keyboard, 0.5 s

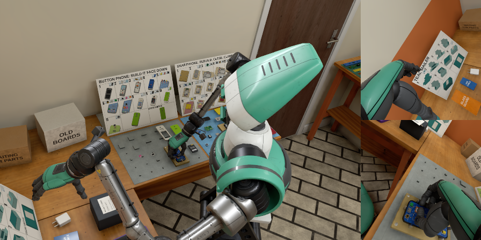R 112 1261 1194, 4 99 -12, -90 -2 -43, 0, tips 17 37 106, 19 57 107, 6 44 74, -10 40 66, -21 39 60. L -243 806 601, 0 100 0, 100 0 -9, 96, tips 15 12 123, 21 -106 124, 4 -106 125, -13 -107 122, -28 -104 102. Base. Camera 2098, 7 64 76, 99 -11 0

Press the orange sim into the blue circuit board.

R> d1 f2 w1 thumb 0 -1 0 index -1 1 1
